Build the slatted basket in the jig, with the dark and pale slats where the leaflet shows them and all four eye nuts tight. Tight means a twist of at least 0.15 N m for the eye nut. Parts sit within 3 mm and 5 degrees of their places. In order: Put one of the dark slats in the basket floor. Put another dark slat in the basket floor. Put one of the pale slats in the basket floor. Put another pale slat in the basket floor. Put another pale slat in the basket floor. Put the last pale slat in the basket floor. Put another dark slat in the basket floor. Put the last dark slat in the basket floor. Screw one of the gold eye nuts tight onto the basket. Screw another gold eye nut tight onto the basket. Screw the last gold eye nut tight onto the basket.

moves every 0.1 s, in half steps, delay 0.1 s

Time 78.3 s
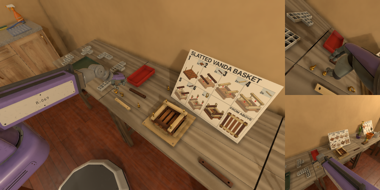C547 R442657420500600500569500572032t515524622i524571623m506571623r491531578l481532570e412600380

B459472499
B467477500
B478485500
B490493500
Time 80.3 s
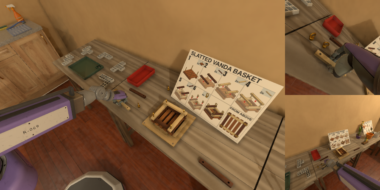C547 R443672398500600500570500571013t515535620i524564622m506563622r491530575l482531567e413612357

R501498498t501507498i499495499m500495498r500499496l501500496
R502498497t501505499i500497500m500497499r500499496l501499496
Rt500502499i500499499m500498499r500499496l501499496
Rt500501500i500500499m500499500r500499496
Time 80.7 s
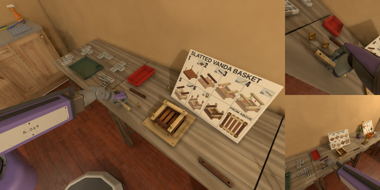C547 R443672398500600500570500571015t515534621i523564623m506564622r492529571l483530561e414612357

Rt500499500m501500500r500500496l500501498
Rt500501500i500499500m500499500r500501498l500501501
Rl500501502
R502498501i500500501m500499500l500500503
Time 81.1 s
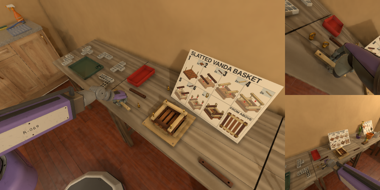C547 R443672398500600500570500571016t515533621i523564622m506564622r492529568l483531560e414612357

R503498502r500500501l500500503
hold
R501498498i500499500r500500501l501500503
Rr500500501
